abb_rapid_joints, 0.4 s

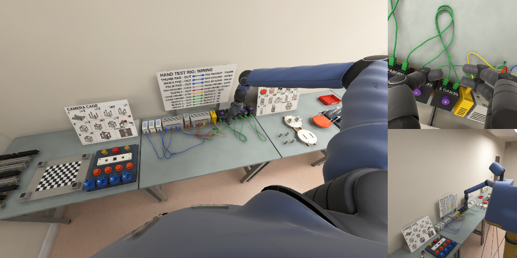R joints 87 57 -111 97 -67 -5 19, 727 -451 118, 1 0 -100, -35 94 -1, 37, tips 0 -31 159, 15 29 160, -15 29 160. Torso joints 872. Base. Head -12 52. Camera 131 -24 881, 60 -12 -79, -21 -98 0
MoveAbsJ [87.1,56.6,-110.6,97.2,-67.1,-5.3,19.4], vmax, fine, tool0;
g_MoveTo 37.0;
Set_thumb [0.0,-30.6,159.0];
Set_index [15.2,29.1,160.3];
Set_middle [-15.2,28.9,160.2];
Set_torso [872.5];
Set_base [0.0,0.0,0.0];
Set_head [-11.9,52.0];

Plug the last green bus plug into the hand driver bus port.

MoveAbsJ [88.1,56.4,-111.2,102.1,-67.8,-6.3,7.0], vmax, fine, tool0;
g_MoveTo 53.4;
Set_thumb [0.0,-37.9,162.3];
Set_index [15.2,38.2,166.1];
Set_middle [-15.2,38.5,166.0];
